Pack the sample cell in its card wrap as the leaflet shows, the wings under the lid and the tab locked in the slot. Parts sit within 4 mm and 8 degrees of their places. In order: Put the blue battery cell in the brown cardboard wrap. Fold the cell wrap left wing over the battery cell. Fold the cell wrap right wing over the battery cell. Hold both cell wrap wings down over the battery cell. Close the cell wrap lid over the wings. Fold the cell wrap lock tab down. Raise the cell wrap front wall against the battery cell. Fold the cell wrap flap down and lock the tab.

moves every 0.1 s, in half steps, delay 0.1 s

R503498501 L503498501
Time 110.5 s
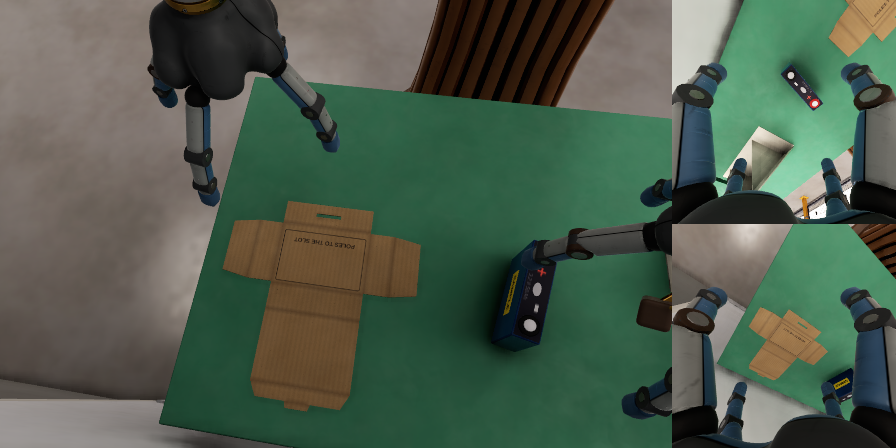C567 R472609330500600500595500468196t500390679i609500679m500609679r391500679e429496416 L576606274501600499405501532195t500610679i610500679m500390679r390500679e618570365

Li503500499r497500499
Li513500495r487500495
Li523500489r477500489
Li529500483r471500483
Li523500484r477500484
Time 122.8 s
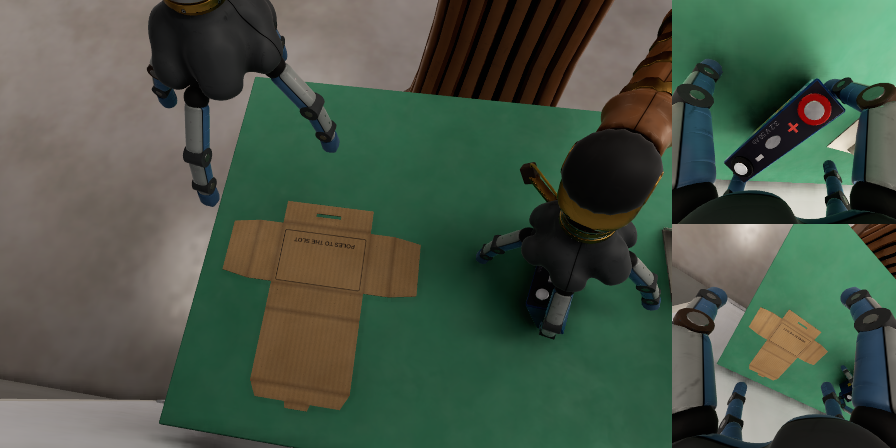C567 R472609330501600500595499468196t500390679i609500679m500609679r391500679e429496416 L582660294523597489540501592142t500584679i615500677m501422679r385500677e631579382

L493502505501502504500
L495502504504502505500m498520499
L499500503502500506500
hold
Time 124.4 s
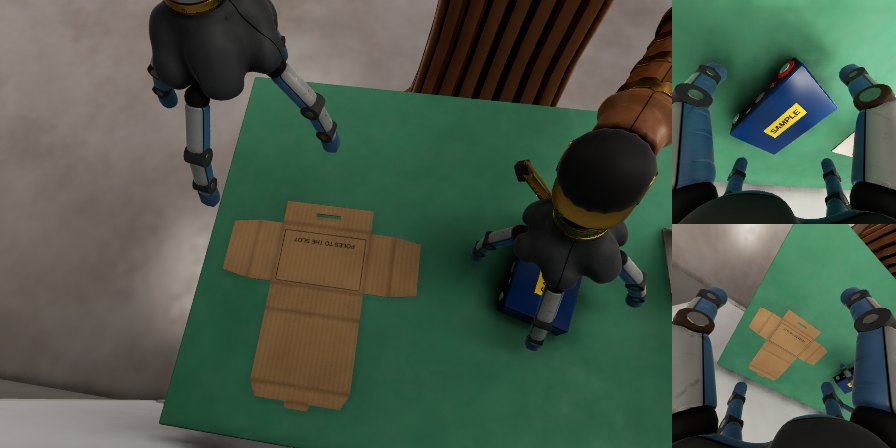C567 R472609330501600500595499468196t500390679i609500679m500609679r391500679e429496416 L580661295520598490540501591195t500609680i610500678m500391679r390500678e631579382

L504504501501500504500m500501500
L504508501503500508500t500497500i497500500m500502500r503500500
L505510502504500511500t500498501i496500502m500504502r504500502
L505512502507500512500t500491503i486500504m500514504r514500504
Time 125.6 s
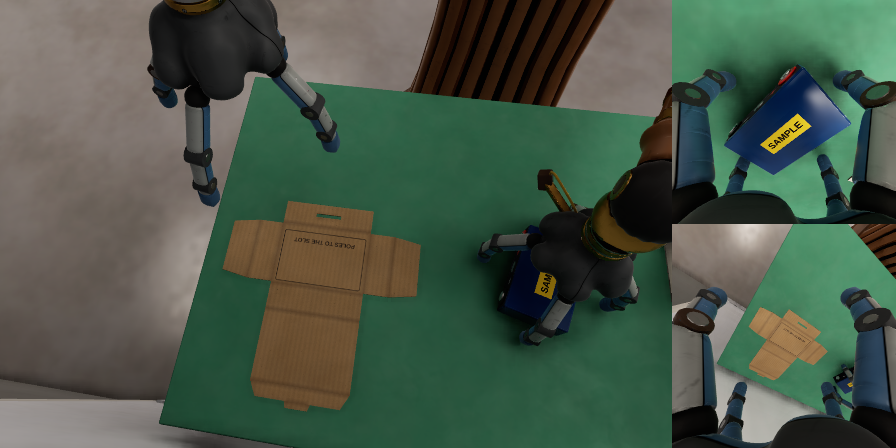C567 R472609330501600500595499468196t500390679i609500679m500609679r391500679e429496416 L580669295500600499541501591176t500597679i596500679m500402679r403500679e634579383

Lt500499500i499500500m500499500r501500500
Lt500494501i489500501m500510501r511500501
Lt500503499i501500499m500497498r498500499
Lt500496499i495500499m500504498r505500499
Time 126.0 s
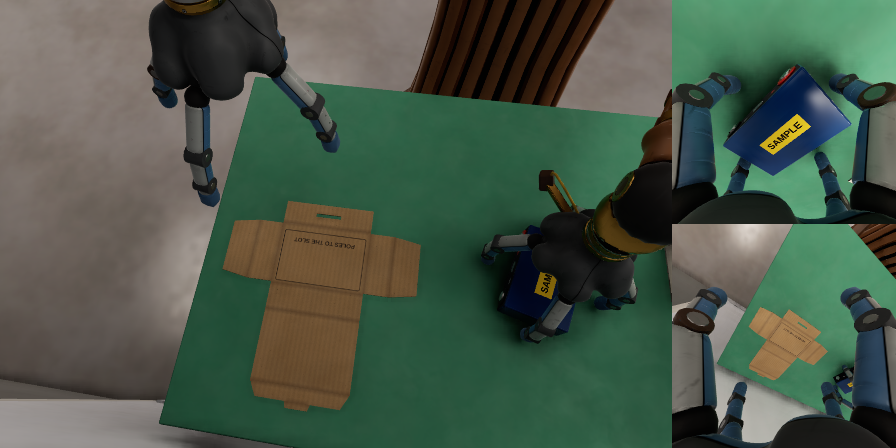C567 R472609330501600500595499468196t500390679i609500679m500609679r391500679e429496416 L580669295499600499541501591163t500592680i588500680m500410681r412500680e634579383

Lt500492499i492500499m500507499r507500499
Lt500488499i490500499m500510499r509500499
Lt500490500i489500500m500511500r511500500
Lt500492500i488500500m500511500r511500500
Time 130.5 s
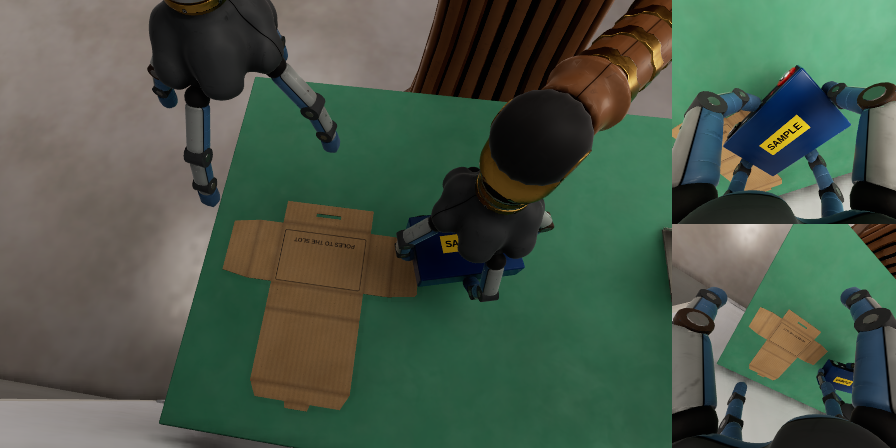C567 R472609330501600500595499468196t500390679i609500679m500609679r391500679e429496416 L545650304499600501600501509141t500580679i556499678m500420679r446499678e622574373

L471492508498530501500
L476492509501530502500m502544492
L477492508501528502500
L479492506500528500500
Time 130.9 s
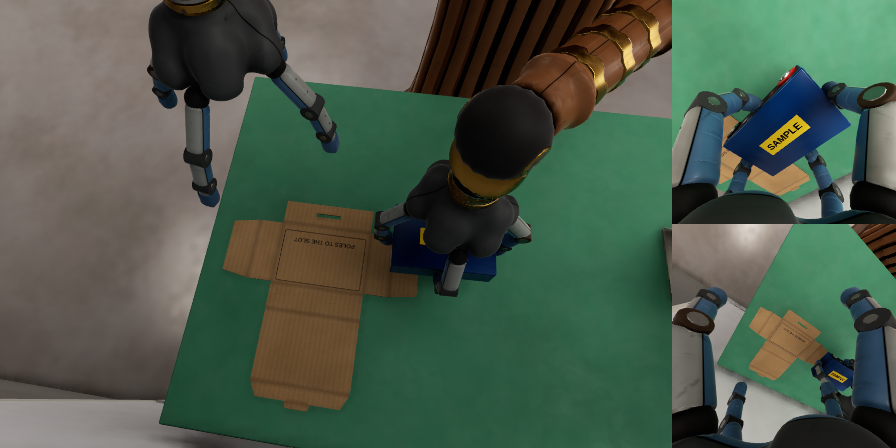C567 R472609330501600500595499468196t500390679i609500679m500609679r391500679e429496416 L538651305500600501599501486141t500580679i556499678m500420679r446499678e618573371

L483492506500526500500
L492492503499516503500
L499492503
L503490503500500500500
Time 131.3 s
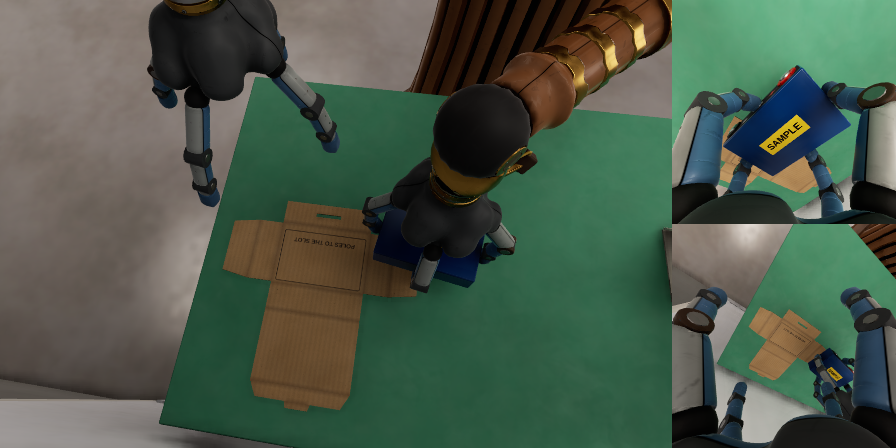C567 R472609330501600500595499468196t500390679i609500679m500609679r391500679e429496416 L534651306500600501595501469141t500580679i556499678m500420679r446499678e616571369

hold
hold
hold
B500495502
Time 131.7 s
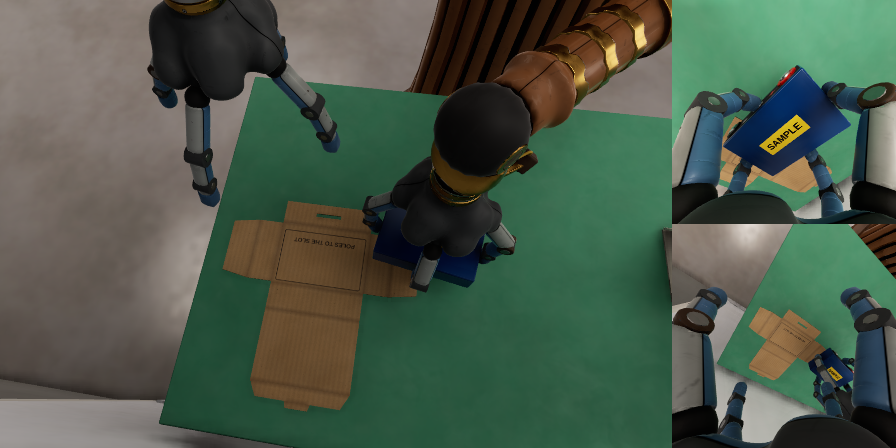C567 R472609330501600500595499468196t500390679i609500679m500609679r391500679e429496416 L534651306500600501595501468141t500580679i556499678m500420679r446499678e616571369

B501488505
B502479508
B503471510
B503463513
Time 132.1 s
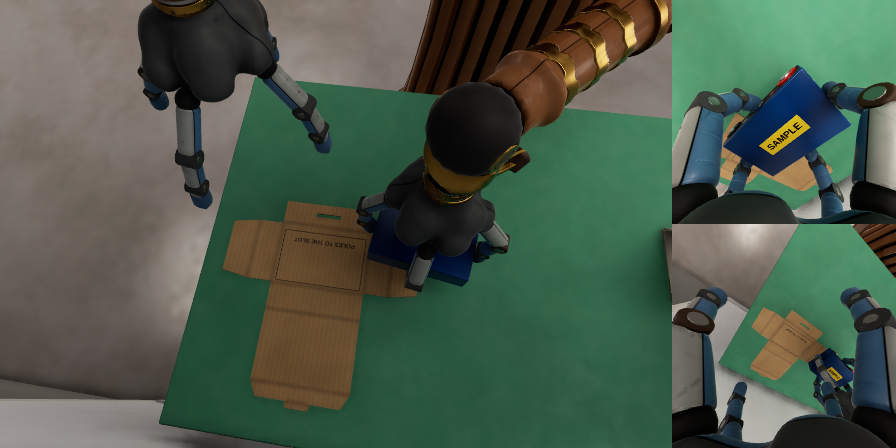C567 R469609330500600500595500469196t500390679i609500679m500609679r391500679e425496415 L531651306499600501595501470141t500580679i556499678m500420679r446499678e612571371

B504457516
B504453517
B505451518
B505449519
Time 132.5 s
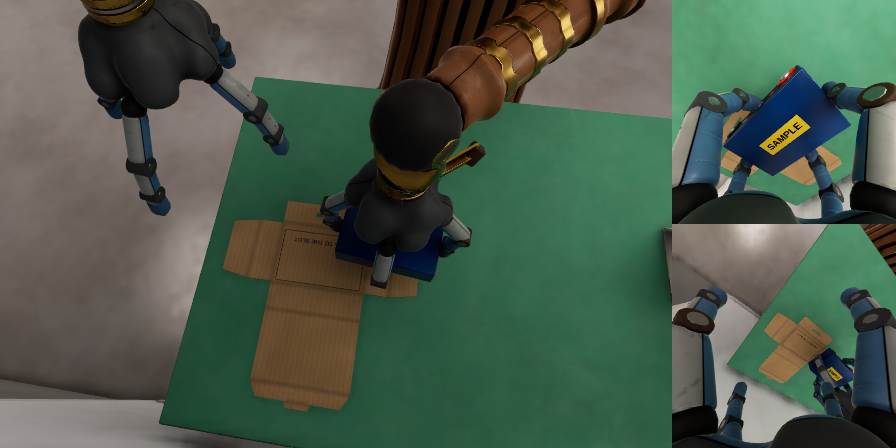C567 R455609328501600500597499474196t500390679i609500679m500609679r391500679e409496412 L518651308500600501597501475141t500580679i556499678m500420679r446499678e598571375

B505448520
B504450519
Li463499486 B504453517
B504457515
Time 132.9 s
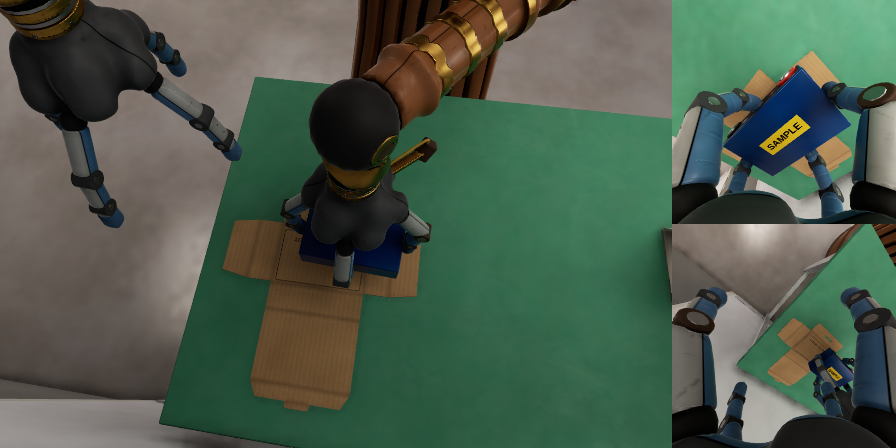C567 R440609325501600500598499480196t500390679i609500679m500609679r391500679e389496405 L504651308500600501598501481141t500580679i556499678m500420679r446499678e580571381

B504462514
B503470512
B502478509
B501486505
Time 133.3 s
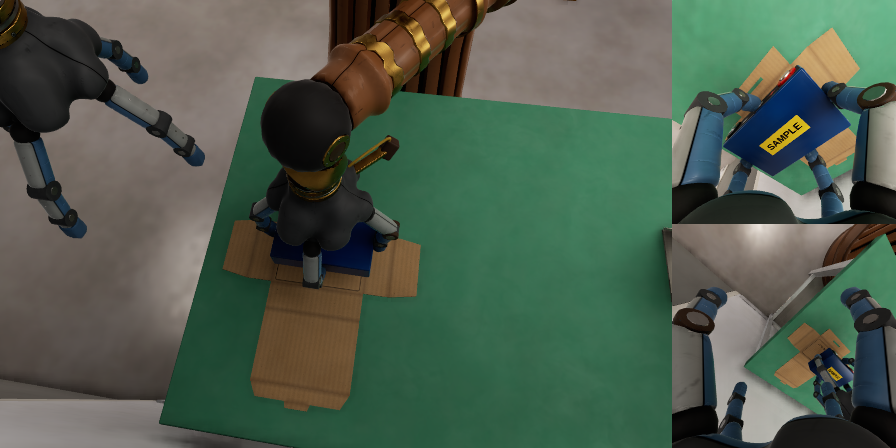C567 R430609322501600500599499484196t500390679i609500679m500609679r391500679e375496400 L494651308500600501599500485141t500580678i556499678m500420679r446499678e567572384

hold
hold
hold
hold
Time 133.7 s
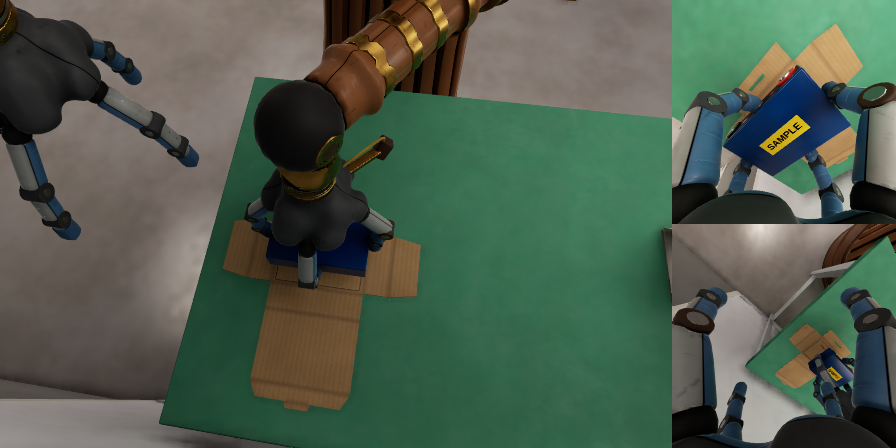C567 R429609322501600500599499484196t500390679i609500679m500609679r391500679e371496399 L494651308500600501599501485141t500580678i556499678m500420679r446499678e564572385

hold
hold
hold
hold
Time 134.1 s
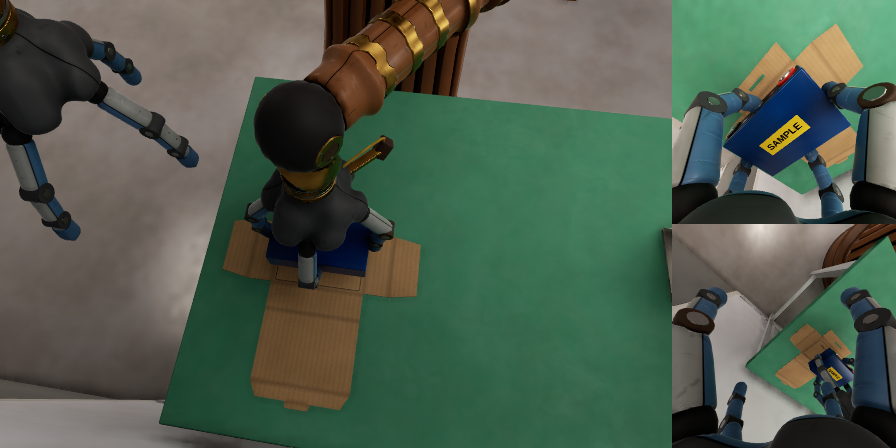C567 R428609322501600500599499484196t500390679i609500679m500609679r391500679e371496399 L493651308500600501599500485141t500580678i556499678m500420679r446499678e564571384

hold
hold
L502498502
L502508500
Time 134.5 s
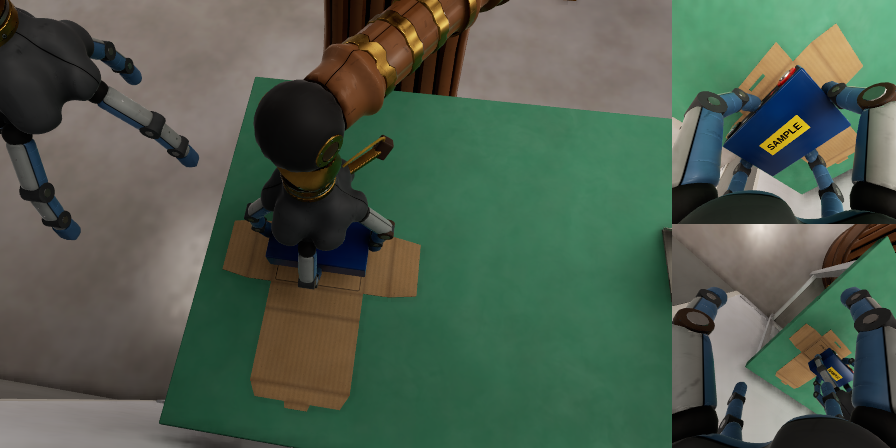C567 R429609322501600500599499484196t500390679i609500679m500609679r391500679e371496399 L493651308500600501599501485141t500580678i556499678m500420679r446499678e564571384

L500514500
L500514500
L500516500
L500518500
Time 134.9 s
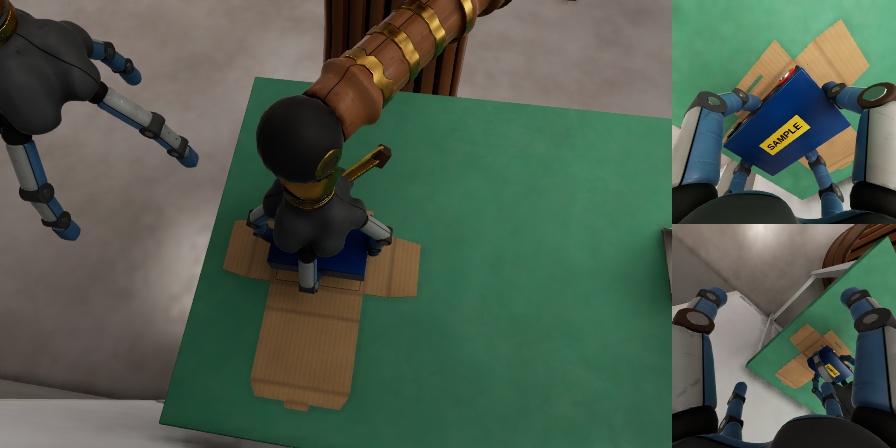C567 R428609322501600500599499484196t500390679i609500679m500609679r391500679e371496399 L493656308500600501599500485141t500580678i556499678m500420679r446499678e563571384

L500518500m502543492r532500489
L500518500
L500516498
L500514498
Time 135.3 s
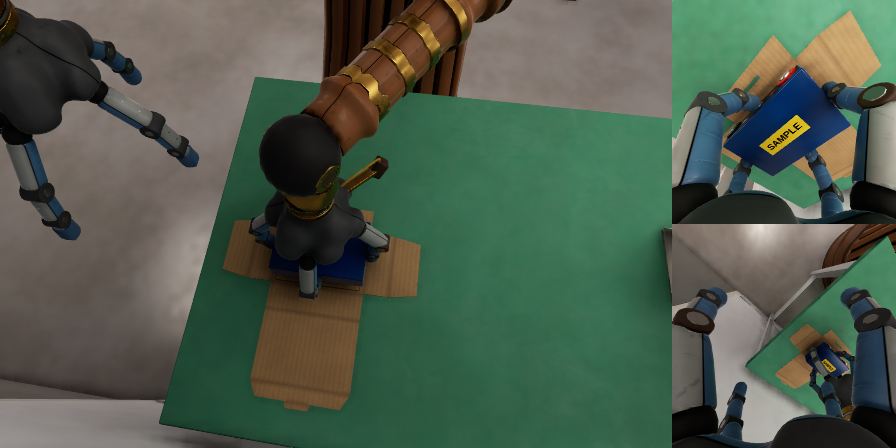C567 R429609322501600500599499484196t500390679i609500679m500609679r391500679e371496399 L493663307500600501599500485141t500580678i556499678m500420679r446499678e562570382

L502512500
L502510502
L502500502
hold
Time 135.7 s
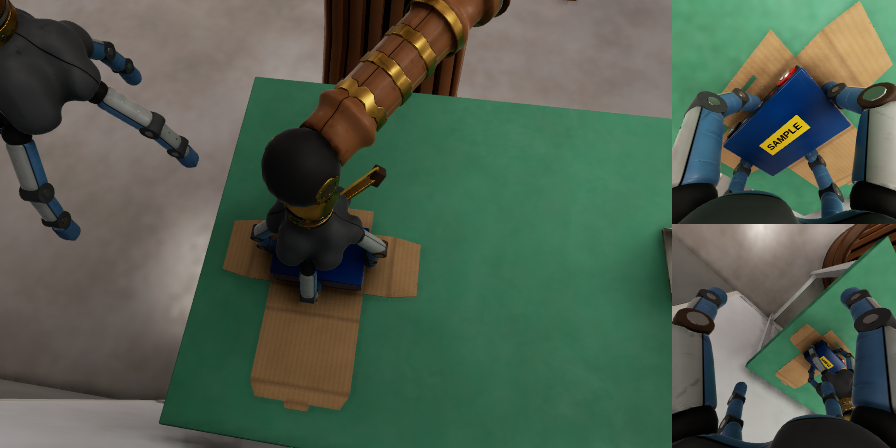C567 R428609322501600500599499484196t500390679i609500679m500609679r391500679e371496399 L492667307500600501599500485141t500580678i556499678m500420679r446499678e560569381

hold
hold
L502494502
L502496500
L502496500
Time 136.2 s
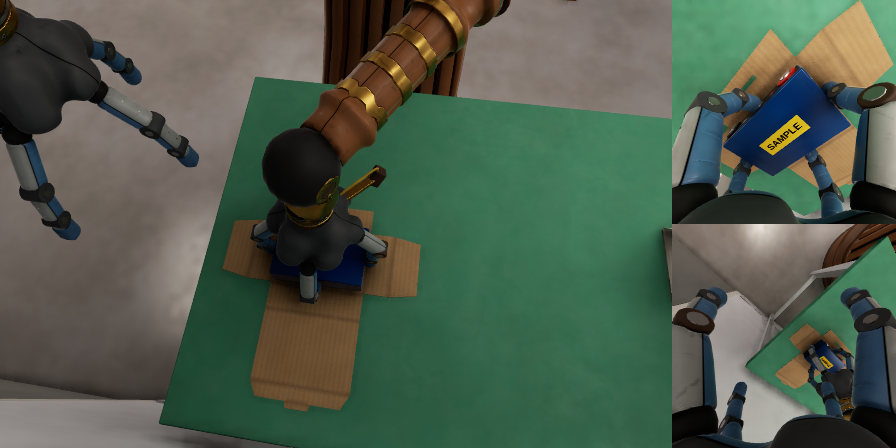C567 R429609322501600500599499484196t500390679i609500679m500609679r391500679e371496399 L492667307500600501599501485141t500580678i556499678m500420679r446499678e560569381

L502496502
L503496504
hold
L502496502
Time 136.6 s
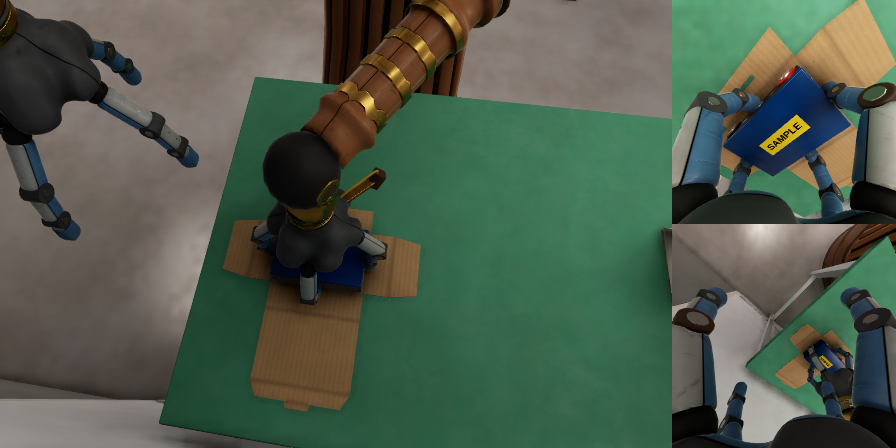C567 R428609322501600500599499484196t500390679i609500679m500609679r391500679e371496399 L492668306499600501599501485141t500580678i556499678m500420679r446499678e560569380

hold
hold
L502502502t501477498i471499491m501533496r524500493
Lt500492500i490500498m500511500r508500498
Lt500501500i501500500m500499500r499500500
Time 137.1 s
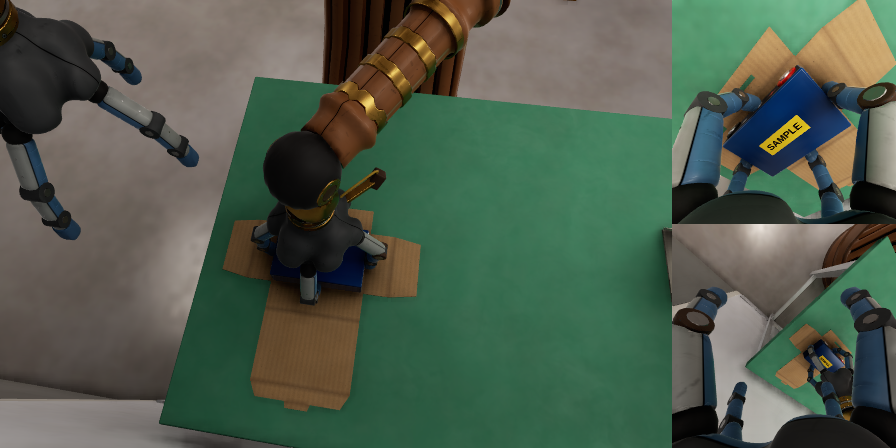C567 R429609322501600500599499484196t500390679i609500679m500609679r391500679e371496399 L492668306499600501599501485141t500580678i556499678m500420679r446499678e560568380

Lt500501500i501500500m500499500r499500500
Lt500502500i501500500m500499500r499500500
L503500504t500502500i501500500m500499500r498500500
Lt500505500i507500500m500495500r493500500
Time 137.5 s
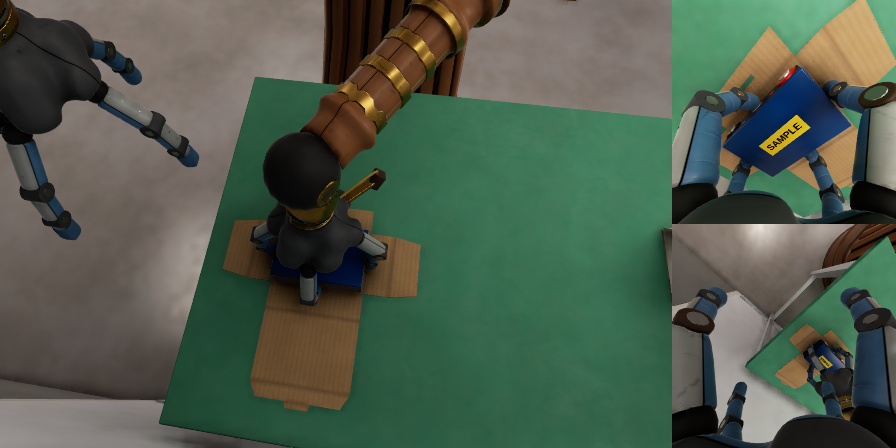C567 R429609322501600500599499484196t500390679i609500679m500609679r391500679e371496399 L492669306499600501599501485146t500583678i558499679m500417679r444499678e560568380

Lt500509500i520501500m500489500r480501500
Lt500512500i528501500m500485500r471501501
Lt500512501i528501500m500485500r470501501
Lt500508500m500492500
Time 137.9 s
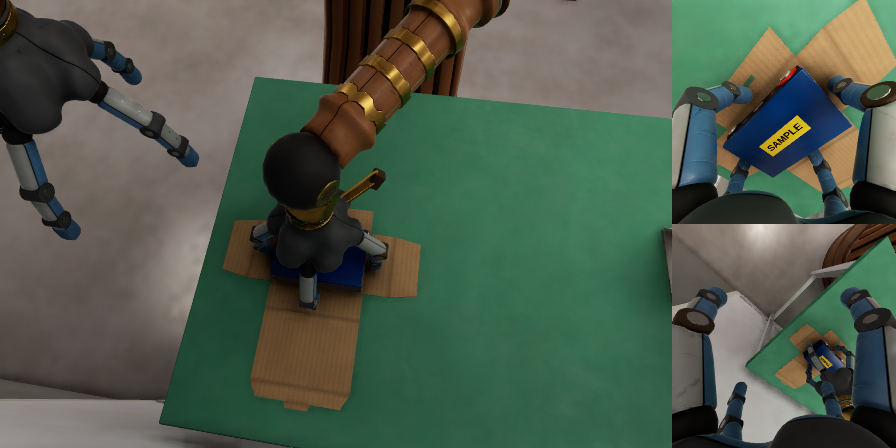C567 R429609322501600500599499484196t500390679i609500679m500609679r391500679e371496399 L492669306500600501599501485166t500593678i576500679m500407679r426500679e560568380

Lt500502500m500499500r491500499
Lt500498500m500503500
Lt500495500m500504500
Lt500495500m500504500
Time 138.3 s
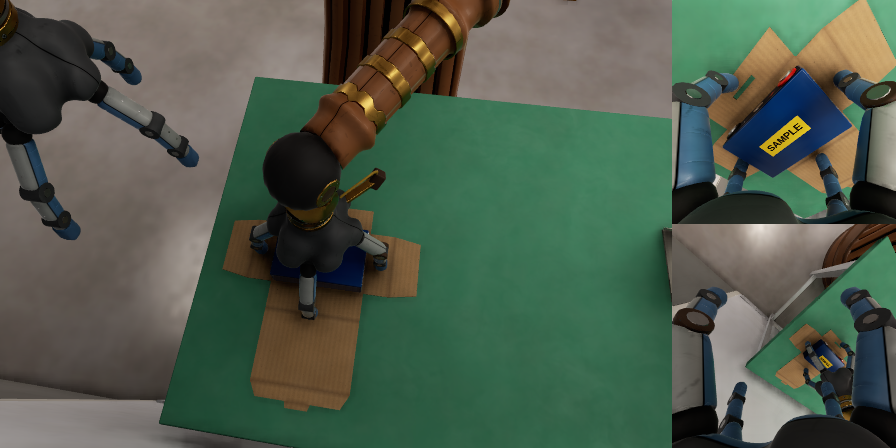C567 R428609322501600500599499484196t500390679i609500679m500609679r391500679e371496399 L492669306500600501599501485177t500598679i593500679m500401679r407500679e560568380

Lm500504500
hold
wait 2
L502486502
L500472502
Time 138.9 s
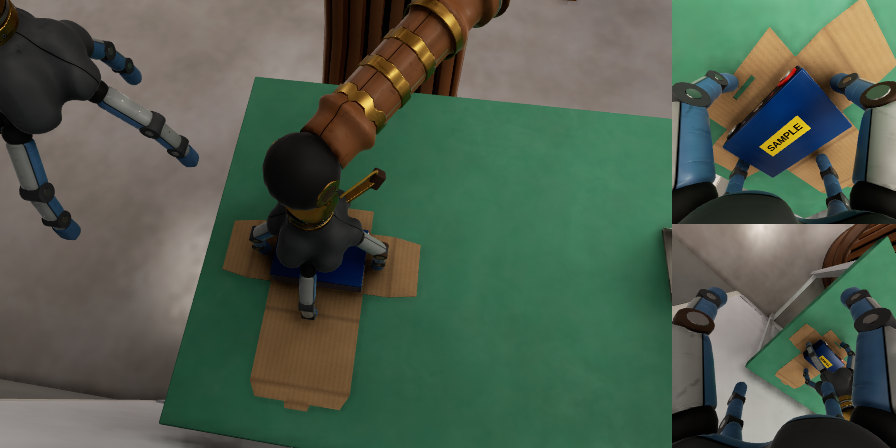C567 R429609322501600500599499484196t500390679i609500679m500609679r391500679e371496399 L492668307500600501599501485169t500594679i593500679m500405679r406500679e560568380

L502462502
L505456503
L509452502
L510450500
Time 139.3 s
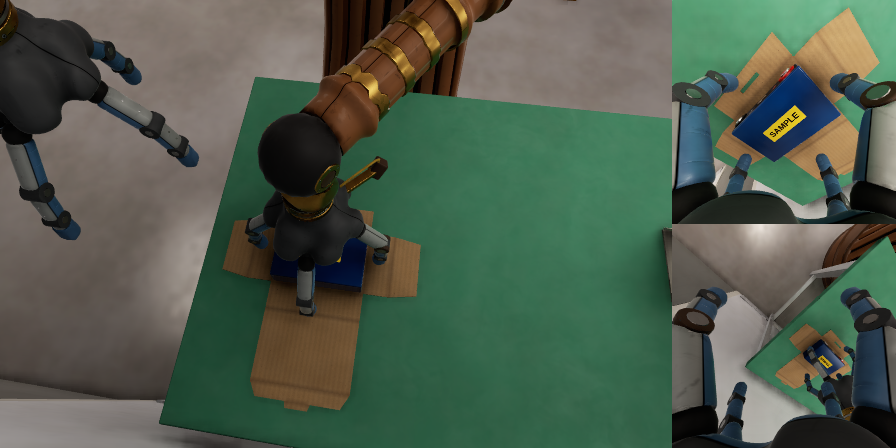C567 R429609322501600500599499484196t500390679i609500679m500609679r391500679e371496399 L492660307499600501599501485169t500594679i594500679m500405679r406500679e562570382

L518452499
L528456499
L542464496
L552474495
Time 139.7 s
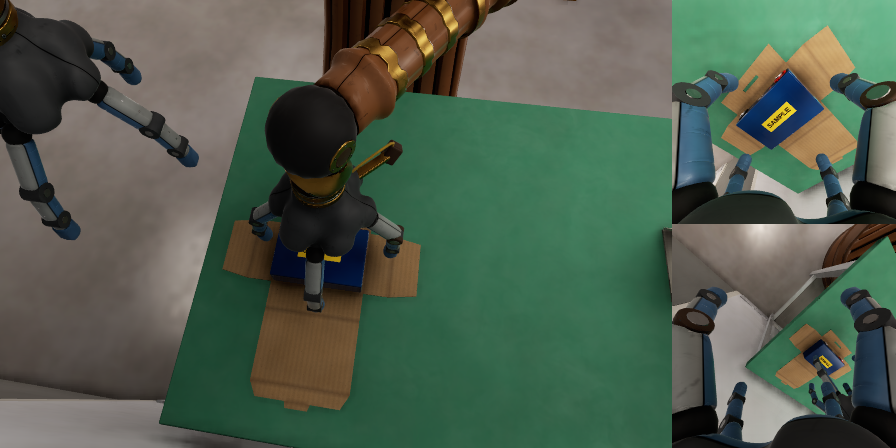C567 R428609322501600500599499484196t500390679i609500679m500609679r391500679e371496399 L497650306499600501599501485169t500594679i594500679m500405679r406500679e565572384

L558486495
L558492493
L559496491
L560500493
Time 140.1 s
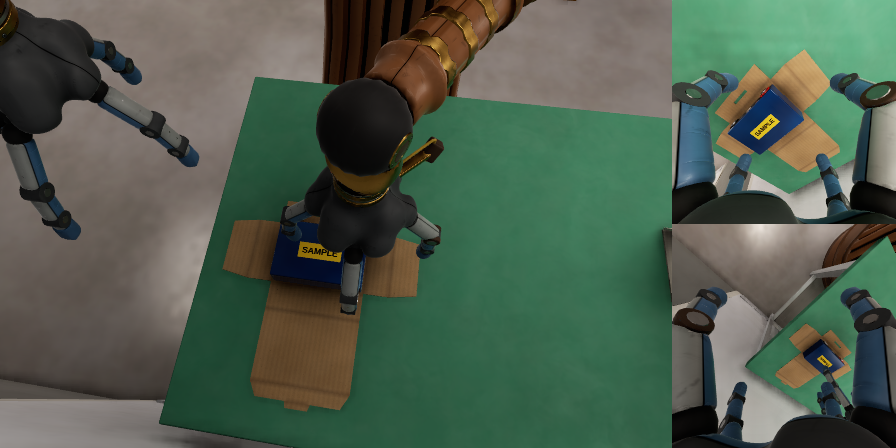C567 R429609322501600500599499484196t500390679i609500679m500609679r391500679e371496399 L511647304499600501599501485169t500594679i594500679m500405679r406500679e572575388

L560502495
L558504497
L554504496
L552504495
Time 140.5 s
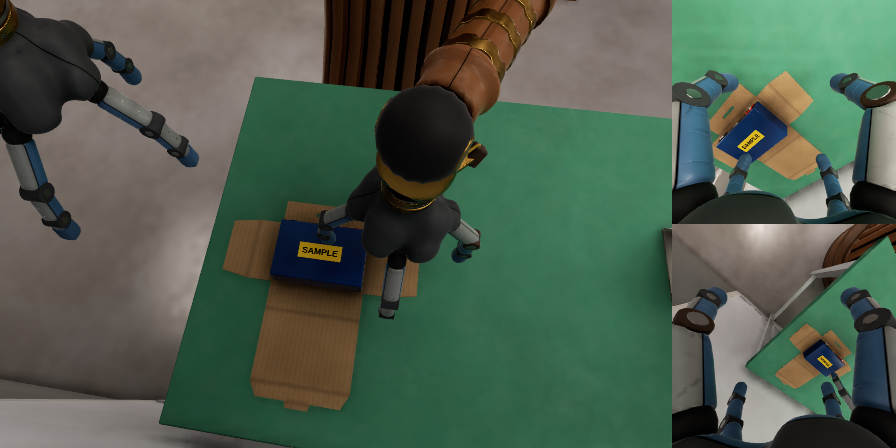C567 R429609322501600500599499484196t500390679i609500679m500609679r391500679e371496399 L522648303499600501599501485169t500594679i594500679m500405679r406500679e575576391

L548504493
L544504494
L538504495
L532504498
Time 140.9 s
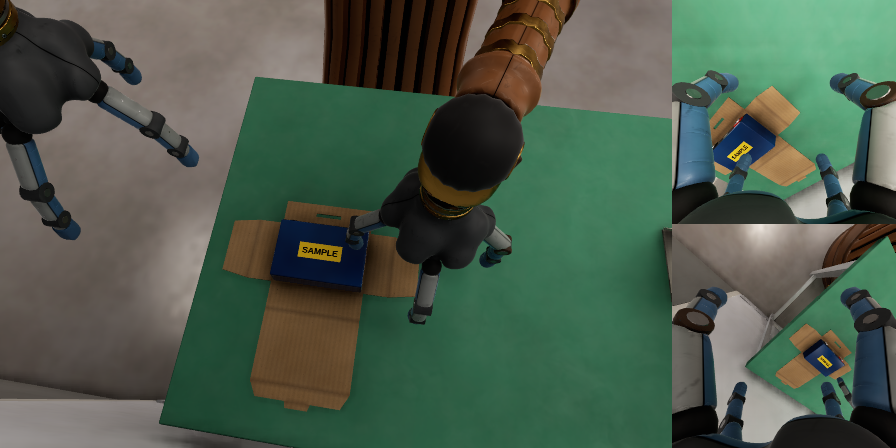C567 R429609322501600500599499484196t500390679i609500679m500609679r391500679e371496399 L531649301499600501599501485169t500594679i594500679m500405679r406500679e578577393

L518502501
hold
hold
hold
